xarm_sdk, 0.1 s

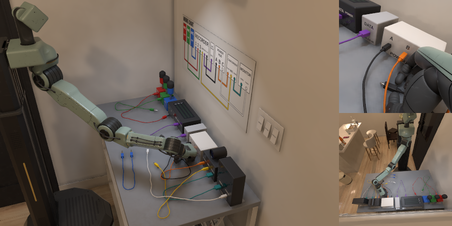R 679 -336 800, -7 33 -94, 96 27 2, 10, tips 22 36 129, 24 76 130, 8 53 90, -13 49 80. Base. Camera 211 -1566 1894, 26 81 -52, 95 -32 -1
arm.set_servo_cartesian([679.3, -335.8, 799.6, 179.1, -19.5, 105.7])
arm.set_gripper_position(71)
arm.move_thumb(22.2, 35.9, 128.9)
arm.move_index(23.9, 76.3, 130.4)
arm.move_middle(8.0, 52.9, 89.6)
arm.move_ring(-13.3, 48.5, 80.2)
base.move(0.0, 0.0, 0.0)

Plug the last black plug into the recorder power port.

arm.set_servo_cartesian([678.5, -331.7, 800.5, 179.0, -19.6, 105.7])
arm.set_gripper_position(72)
arm.move_thumb(22.2, 35.3, 128.9)
arm.move_index(23.6, 76.5, 130.8)
arm.move_middle(8.0, 52.9, 89.7)
arm.move_ring(-13.7, 48.5, 80.1)
